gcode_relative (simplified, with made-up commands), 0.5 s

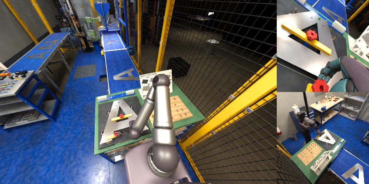R 343 88 94, 0 1 -100, 99 -15 0, 33, tips 15 22 124, 24 69 125, 7 71 125, -10 43 56, -22 42 51. Base. Camera 18 131 896, 66 -20 -72, -29 -96 0

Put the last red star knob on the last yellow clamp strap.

G91 G1 X-0.2 Y0.9 Z0.6 A0.1 B0.4 C-59.7 S17.9
M100 (thumb) 0.7 -1.7 0.3
M100 (index) 0.4 1.8 -0.3
M100 (middle) 0.1 1.3 -0.1
